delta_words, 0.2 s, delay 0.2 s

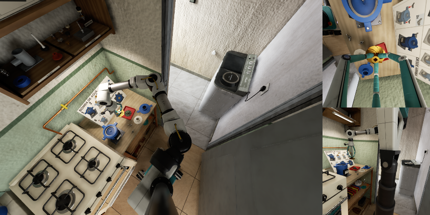R -375 981 455, 2 99 12, -36 -11 93, 18, tips 0 -16 199, 10 6 199, -16 9 199. Base. Camera 1983, 0 89 46, 100 0 0

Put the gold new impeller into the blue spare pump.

R left 34 up 9 near 71 ccw 14 close 15t499514496i483492493m522485490 B500500500
